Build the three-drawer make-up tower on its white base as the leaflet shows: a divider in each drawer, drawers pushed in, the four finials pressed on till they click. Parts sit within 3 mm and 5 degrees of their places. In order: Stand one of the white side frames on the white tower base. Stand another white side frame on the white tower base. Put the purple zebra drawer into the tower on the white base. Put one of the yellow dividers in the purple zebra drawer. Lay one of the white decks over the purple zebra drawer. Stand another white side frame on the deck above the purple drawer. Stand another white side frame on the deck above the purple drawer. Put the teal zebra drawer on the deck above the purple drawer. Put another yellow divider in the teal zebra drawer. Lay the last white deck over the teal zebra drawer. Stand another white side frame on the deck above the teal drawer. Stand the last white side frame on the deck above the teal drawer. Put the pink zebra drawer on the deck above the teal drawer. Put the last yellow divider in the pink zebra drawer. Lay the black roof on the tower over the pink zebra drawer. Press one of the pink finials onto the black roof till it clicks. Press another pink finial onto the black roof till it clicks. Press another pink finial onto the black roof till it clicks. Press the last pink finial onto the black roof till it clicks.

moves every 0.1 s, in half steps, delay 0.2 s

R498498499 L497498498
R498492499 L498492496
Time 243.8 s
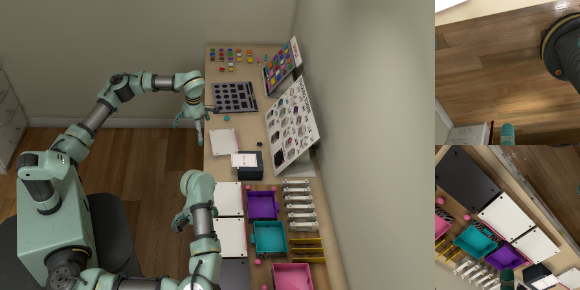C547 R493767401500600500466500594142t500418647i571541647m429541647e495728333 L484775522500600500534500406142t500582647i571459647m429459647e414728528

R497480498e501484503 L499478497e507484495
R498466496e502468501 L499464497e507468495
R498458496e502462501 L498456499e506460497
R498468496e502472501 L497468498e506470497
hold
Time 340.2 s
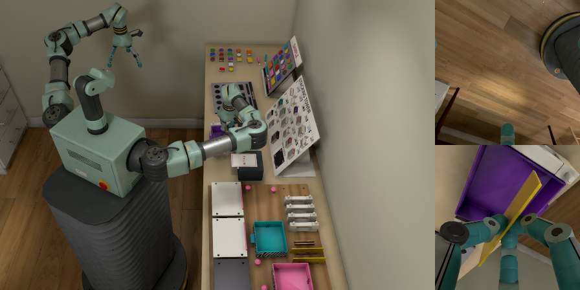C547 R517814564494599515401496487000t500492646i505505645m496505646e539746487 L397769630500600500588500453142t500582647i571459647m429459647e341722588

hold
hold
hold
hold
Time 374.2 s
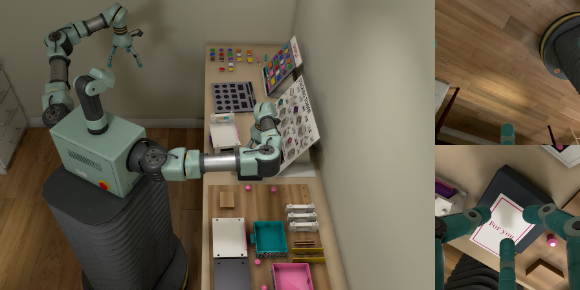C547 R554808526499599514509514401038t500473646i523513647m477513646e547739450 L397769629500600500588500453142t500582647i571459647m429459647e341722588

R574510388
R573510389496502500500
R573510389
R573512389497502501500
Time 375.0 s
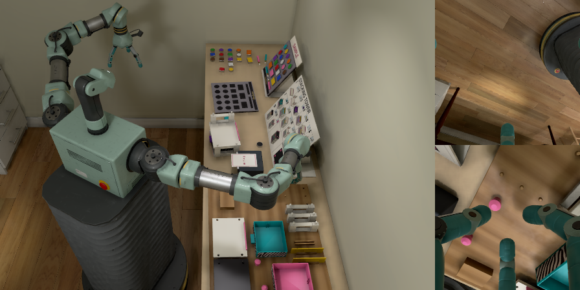C547 R581813486499599511506511401038t500473646i523513647m477513646e542745422 L397769629500600500588500453142t500582647i571459647m429459647e341722588

R560520408497502501500
R543532433
R527538458498502499500
R509528480
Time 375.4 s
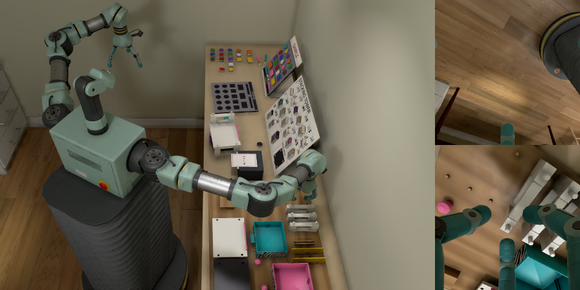C547 R593817469499600510504510401038t500473646i523513647m477513646e541747417 L397769629500600500588500453142t500582647i571459647m429459647e341722588

hold
hold
hold
hold
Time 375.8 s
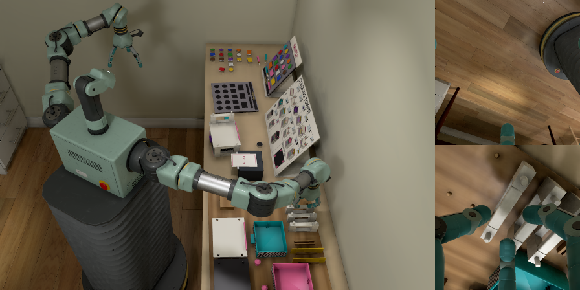C547 R596822465500600509503509400038t500473646i523513647m477513646e541748417 L397769629500600500588500453142t500582647i571459647m429459647e341722588

hold
hold
R496496502
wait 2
R496496500
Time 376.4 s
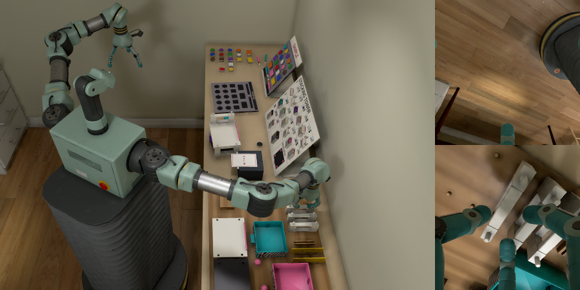C547 R595822465500600509503509400038t500473646i523513647m477513646e541748417 L397769629500600500588500453142t500582647i571459647m429459647e341722588

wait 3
R497512501
R496528500
R496536500
R497532498
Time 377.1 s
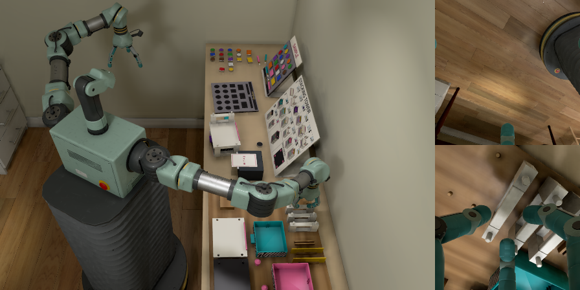C547 R595822465500600509503509400038t500473646i523513647m477513646e541748417 L397769629500600500588500453142t500582647i571459647m429459647e341722588

R498526499
R498522499
R498514499
R496506500
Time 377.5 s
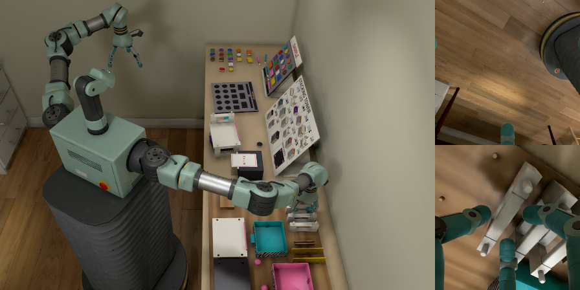C547 R595829465500600509503509400038t500473646i523513647m477513646e541749419 L397769629500600500588500453142t500582647i571459647m429459647e341722588

hold
hold
hold
Rt500504500i496498500m503498500
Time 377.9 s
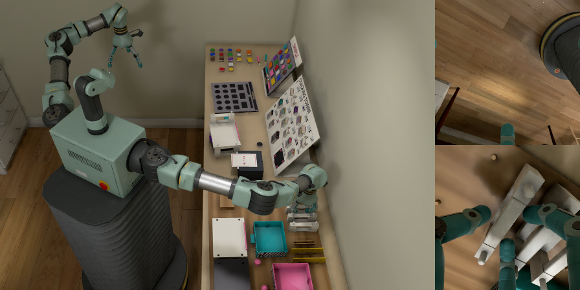C547 R595831466500600509503509400038t500473646i523513647m477513646e542749420 L397769629500600500588500453142t500582647i571459647m429459647e341722588

Rt500505500m504498500
Ri495497500m504498500
Rt500505500i495497500m504498500
Rt500505500i495497500m504498500
Rt500505500i495497500m504498500
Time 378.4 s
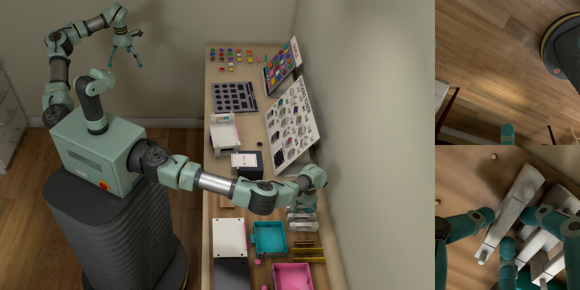C547 R595831465500600509503509400030t500477646i519511647m480511646e542749419 L397769629500600500588500453142t500582647i571459647m429459647e341722588

Rt500499500i499499500m504498500
Rt500499500m504497500
R498494499m505497500
R498486499m505497500
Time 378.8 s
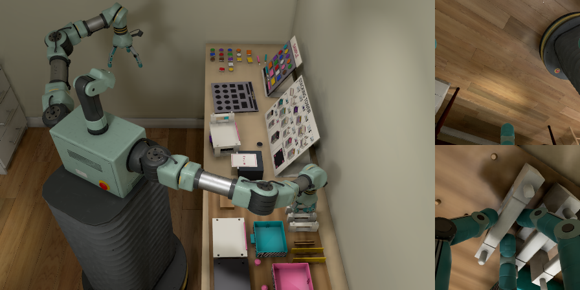C547 R595831465500600509503509400023t500480647i516510647m483510647e541749419 L397769629500600500588500453142t500582647i571459647m429459647e341722588

R498474499m505497499
R497458501m506496499
R497442501m504497499
R497422501t500514494i484491491m515491491
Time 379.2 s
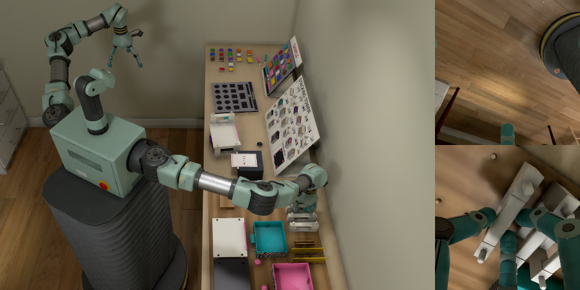C547 R595830465500600509503509400021t500478647i516509647m487508647e541749419 L397769629500600500588500453142t500582647i571459647m429459647e341722588

R496406500t500526486i471483479m527483478
R489406507t500533479i465479469m534478466
R483420518t500533479i474482476m527478471
R474448529i475482478m526478473
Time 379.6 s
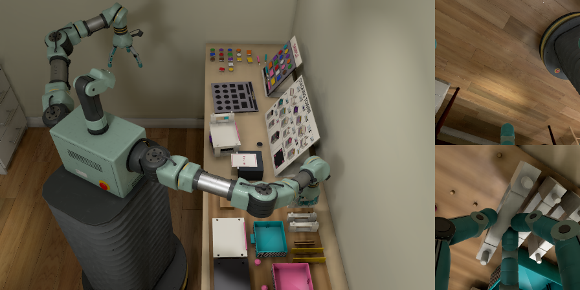C547 R595818465500600509503509400009t500480646i507506643m495507645e540748416 L397769629500600500588500453142t500582647i571459647m429459647e341722588

R471470534
R476486526m525477473
hold
Ri476481478m525476473
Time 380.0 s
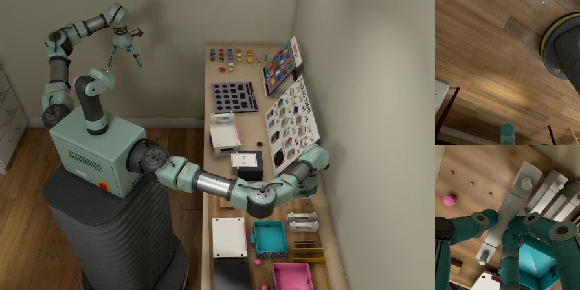C547 R592807470500600509503509400008t500481646i507506642m496506644e540747416 L397769629500600500588500453142t500582647i571459647m429459647e341722588

hold
hold
R480496519500498500500m524476473
R462496538i477481479
